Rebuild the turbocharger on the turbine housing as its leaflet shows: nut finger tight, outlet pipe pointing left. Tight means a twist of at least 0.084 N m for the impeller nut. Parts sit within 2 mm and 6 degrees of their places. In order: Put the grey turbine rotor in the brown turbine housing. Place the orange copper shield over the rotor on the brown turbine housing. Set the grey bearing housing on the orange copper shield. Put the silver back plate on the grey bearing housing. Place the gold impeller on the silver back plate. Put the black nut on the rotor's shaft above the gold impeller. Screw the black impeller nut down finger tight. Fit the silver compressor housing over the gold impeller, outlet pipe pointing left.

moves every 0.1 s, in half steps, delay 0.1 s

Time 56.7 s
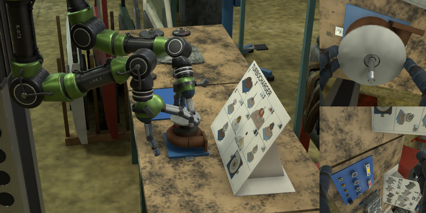C529 R508703579564576489576437514126t500425646i512574647m488574647e402672600 L517728651500600500529500404097t500557645i512443646m488443647e432669701

Lt500492501i500507501m500506501
L498500501t500501500i500500501m500500501
L498486501t500502500i500498500m500498500
L498468504t500503500i500498500m500497500
L496436505t500503500i500497500m500497500
L493414511t500499500i500505500m500504500
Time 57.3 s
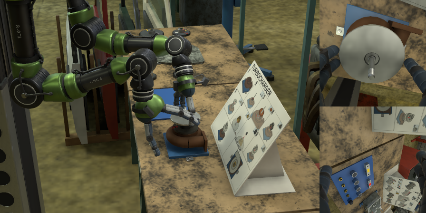C529 R508703579564576489576437514126t500425646i512574647m488574647e403672600 L517726651500600500529501404101t500559645i512441646m488441647e432669701

L484418528t500499500i500512500m500511500
L474442552i500512500
L462484578i500512500m500511500
L453518599i500512500m500511500
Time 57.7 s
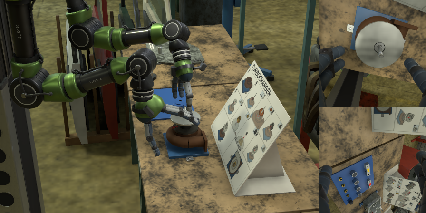C529 R508703579564576490576437514126t500425646i512574647m488574647e402672600 L515714656500600500529500404092t500559645i512451647m488449647e430669702

L447544612i500512500m500511500
L444554615i500505500m500510500
L445558617i500505500m500505500
L444554615t500498501i500501500m500500499
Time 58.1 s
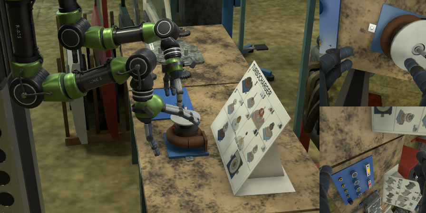C529 R508703579564576490576437514126t500425646i512574647m488574647e402672600 L507720673500600500529500404081t500559645i512461647m488461647e419671708

L443554616t500484501i500510499m500508499
L441552617t500496500i500501500m500502500
L440554620t500491499
L440554620t500490499
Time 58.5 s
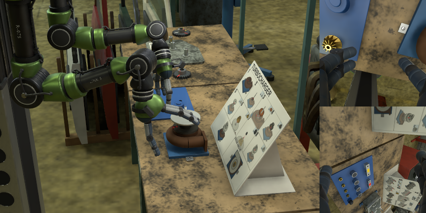C529 R508703579564576490576437514126t500425646i512574647m488574647e403672600 L498729692500600500529500404068t500551646i512466646m488465646e408672710

L444552611t500489500
L448548597t500496500i500502500m500503500
L460538574t500486498i500512498m500512498
L470528552t500497500i500499500m500499500
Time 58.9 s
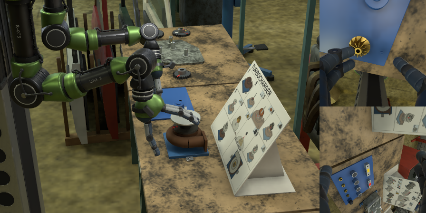C529 R508703579564576490576437514126t500425646i512574647m488574647e403672600 L490737709500600499529500404059t500541645i512465646m488466647e402672708

L485514530t500498500i500497500
L492506514t500502501
Lm500497500
hold
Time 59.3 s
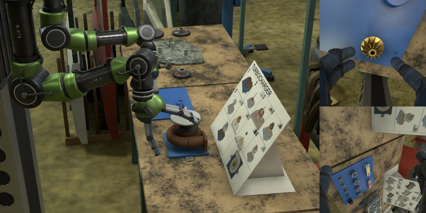C529 R508703579564576489576437514126t500425646i512574647m488574647e403672600 L487740714500600500529500404055t500537645i512465646m488465647e401671707

hold
L499508498
L499518498
L498534497
L498544497
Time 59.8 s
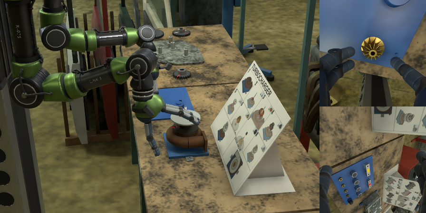C529 R508703579564576489576437514126t500425646i512574647m488574647e403672600 L487741714500600500529500404055t500537646i512465646m488464647e401672707

L498542497
L499534498
L497520499
L497510499
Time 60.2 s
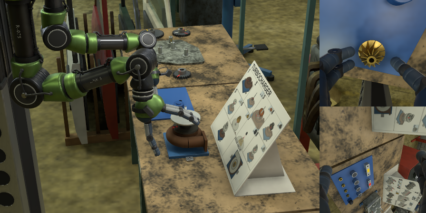C529 R508703579564576489576437514126t500425646i512574647m488574647e403672600 L487748714500600500529500404055t500537646i512465646m488464647e402672707

hold
Lt500496500i500504500m500504500
Lt500495500m500505500
Lt500495500i500505500m500505500
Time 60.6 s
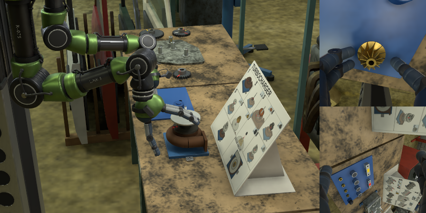C529 R508703579564576489576437514126t500425646i512574647m488574647e403672600 L487749714500600500529500404054t500536646i512465646m488465647e402672707

Lt500495500i500504500m500505500
Lt500495500i500504500m500505500
Lt500495500i500504500m500505500
Lt500495500i500504500m500505500
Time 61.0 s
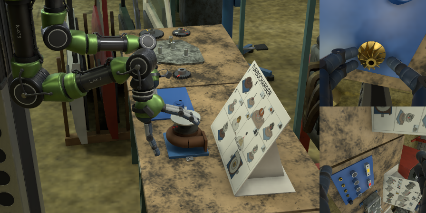C529 R508703579564576489576437514126t500425646i512574647m488574647e403672600 L487749714500600500529500404042t500530646i512470646m488471647e402672707

Lt500495500i500504500m500505500
Lt500495500i500504500m500505500
Lt500495500i500504500m500505500
Lt500499500i500504500m500501500
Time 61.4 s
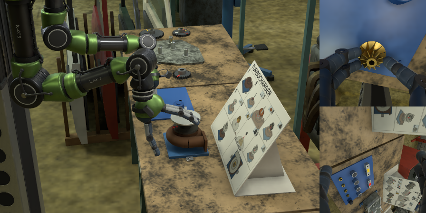C529 R508703579564576489576437514126t500425646i512574647m488574647e403672600 L487749714500600500529500404031t500524646i512475646m488476647e402672707

Li500504501
Lt500497499i500501500m500502499
Lt500492498i500503499m500506499
Lt500490497i500504498m500507498
Li500505498
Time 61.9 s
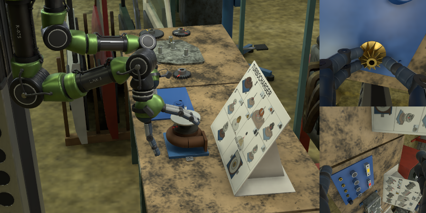C529 R508703579564576489576437514126t500425646i512574647m488574647e403672600 L487749714500600500529500404029t500523646i512477647m488477647e402672707

Lm500507498
L498498501499500498500i500506498
hold
hold
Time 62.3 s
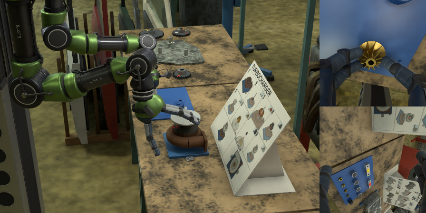C529 R508703579564576489576437514126t500425646i512574647m488574647e403672600 L487749714500600500529500404027t500521645i512477646m488477647e402672707

hold
L499488498
L501476497
L505456488
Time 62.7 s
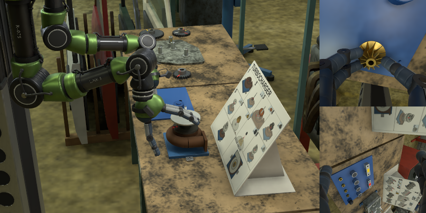C529 R508703579564576489576437514126t500425646i512574647m488574647e403672600 L487749714500600500529500404027t500522645i512477646m488477647e402672707

L509442476
L522432450
L533430425
L545430407
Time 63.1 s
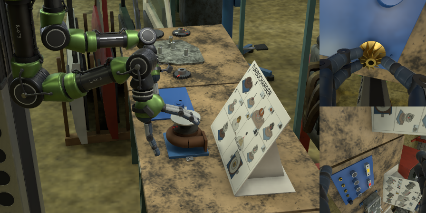C529 R508703579564576489576437514126t500425646i512574647m488574647e403672600 L489741710500600500529500404027t500521645i512477646m488477647e401672708

L549432398
L550432395t500492498m500508498
L549430393t500490497i500507498m500509497
L546428392t500489497i500508498m500510497
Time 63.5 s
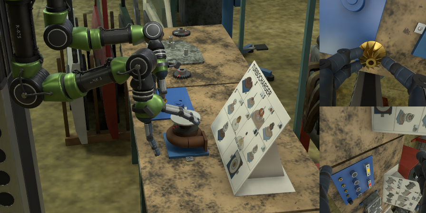C529 R508703579564576489576437514126t500425646i512574647m488574647e403672600 L496730695500600501529501404027t500521645i512477646m488477647e405672710

L545428393
L544428396
L542430397
L544436396
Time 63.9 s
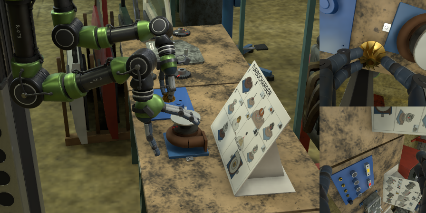C529 R508703579564576489576437514126t500425646i512574647m488574647e403672600 L504719678500600501529500404027t500521645i512477646m488477646e414672709

L546446395
L545464398
L542480404
L533492421
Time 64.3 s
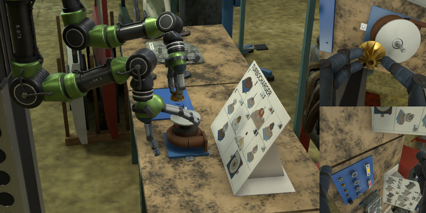C529 R508703579564576489576437514126t500425646i512574647m488574647e403672600 L512710662500600501529500404027t500521645i512477646m488477646e426670705

L523498443
L513500467
hold
hold
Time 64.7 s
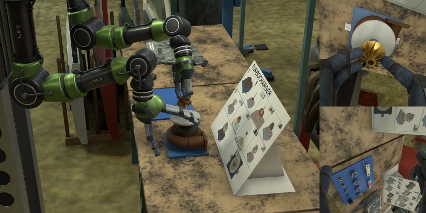C529 R508703579564576489576437514126t500425646i512574647m488574647e402672600 L517710651500600500529500404027t500521645i512477646m488477646e433669700

hold
hold
L499502503
L499504503
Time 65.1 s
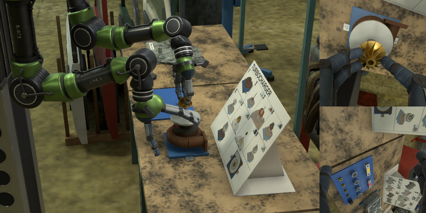C529 R508703579564576489576437514126t500425646i512574647m488574647e402672600 L517710650500600500529500404027t500521645i512477646m488477646e433669700

L502504503
L502504503501500502500
hold
hold
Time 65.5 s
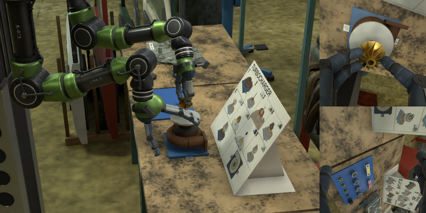C529 R508703579564576489576437514126t500425646i512574647m488574647e402672600 L518711651500600500529500404027t500521645i512477646m488477646e433669700

hold
hold
L497504502
L497508502
L497512502
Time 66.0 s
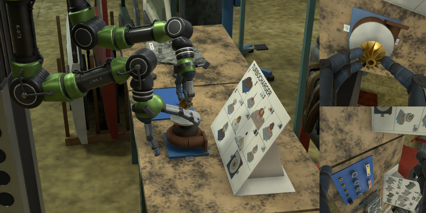C529 R508703579564576489576437514126t500425646i512574647m488574647e402672600 L518711651499600501529501404027t500521645i512477646m488477646e434668700

L498514501
L497514499
L497514499
L496514500
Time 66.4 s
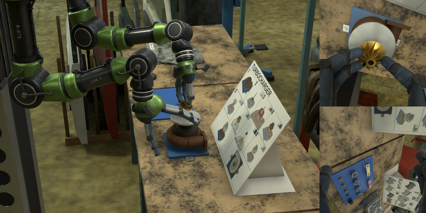C529 R508703579564576489576437514126t500425646i512574647m488574647e402672600 L518713651499600501529501404027t500521645i512477646m488477646e434668700

L497514502
L497514502
L498514501
L498514501
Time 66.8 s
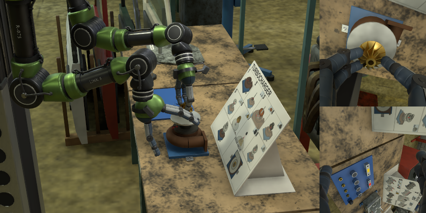C529 R508703579564576489576437514126t500425646i512574647m488574647e402672600 L517716651499600501529501404027t500521645i512477646m488477646e433669700

L498514501
L498514504
L498514504
L498514504t500490497i500509498
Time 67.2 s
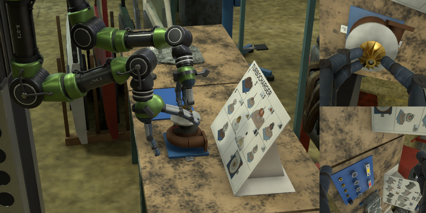C529 R508703579564576489576437514126t500425646i512574647m488574647e402672600 L517718651499600500529501404027t500521645i512477646m488477646e433669700

L498514501
L498514501
L498512501
L498510501
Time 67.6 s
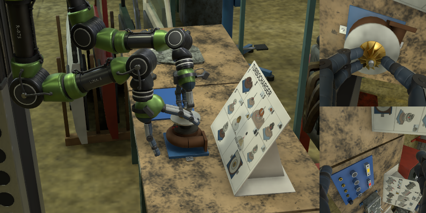C529 R508703579564576490576437514126t500425646i512574647m488574647e402672600 L517721651499600501529501404027t500521645i512478646m488478646e433669700

hold
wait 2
Lt500492498i500507498m500508499
Lt500504502i500496502m500496502
Lt500523505i500480504m500478505
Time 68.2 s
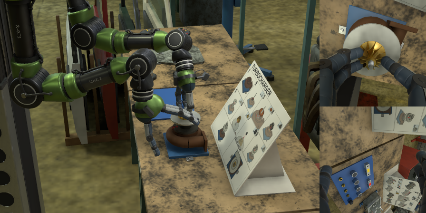C529 R508703579564576490576437514126t500425646i512574647m488574647e402672600 L517722651499600501529501404027t500522646i512477646m488477647e433669700

Lt500544502i500456502m500456501
L498500501t500546498i500459500m500460500
Lt500532495i500469496m500470495
Li500485496m500485496
